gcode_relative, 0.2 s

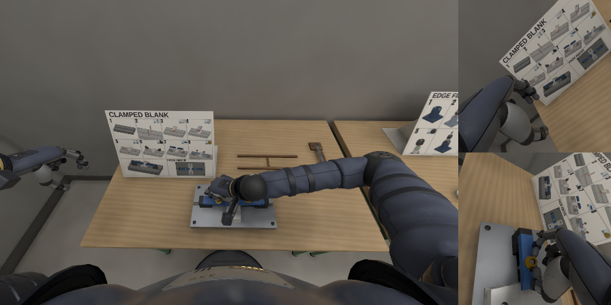R 352 31 80, -1 2 -100, 55 83 1, 4, tips 10 34 107, 24 61 108, 7 44 71, -10 41 64, -22 40 58. L 351 429 272, 0 0 -100, -98 18 0, 49, tips 15 -15 124, 24 -78 125, 6 -79 125, -10 -40 66, -21 -39 60. Base. Camera 124 -1 680, 59 -1 -80, -1 -100 0

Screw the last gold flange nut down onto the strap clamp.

T1 G91 G1 X0.0 Y0.0 Z0.0 A0.0 B0.0 C0.0 S0.0
T1 M100 (thumb) 2.3 -0.3 0.0
T1 M100 (index) -2.9 1.0 0.8
T2 G91 G1 X0.0 Y0.0 Z0.0 A0.0 B0.0 C0.0 S49.1
